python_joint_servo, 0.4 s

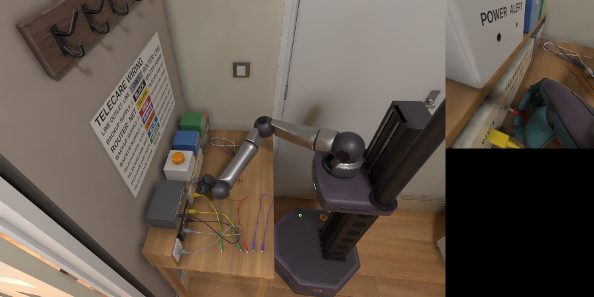R joints 28 100 75 85 -143 95 163, 663 23 818, 54 2 -84, 4 -100 0, 1, tips 17 35 107, 18 56 108, 7 45 63, -10 43 55, -22 42 51. Torso joints 727. Base. Camera 394 685 1845, 14 -67 -73, -99 -13 -6
arm.servo_j([0.484, 1.749, 1.305, 1.485, -2.492, 1.659, 2.849])
arm.gripper.move(0.001)
arm.move_thumb(0.017, 0.035, 0.107)
arm.move_index(0.018, 0.056, 0.108)
arm.move_middle(0.007, 0.045, 0.063)
arm.move_ring(-0.010, 0.043, 0.055)
arm.move_little(-0.022, 0.042, 0.051)
torso.move(0.727)
base.move(0.000, 0.000, 0.000)

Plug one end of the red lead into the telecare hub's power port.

arm.servo_j([0.480, 1.743, 1.311, 1.486, -2.486, 1.665, 2.846])
arm.gripper.move(0.000)
arm.move_thumb(0.018, 0.041, 0.104)
arm.move_index(0.020, 0.050, 0.104)
arm.move_ring(-0.010, 0.044, 0.055)
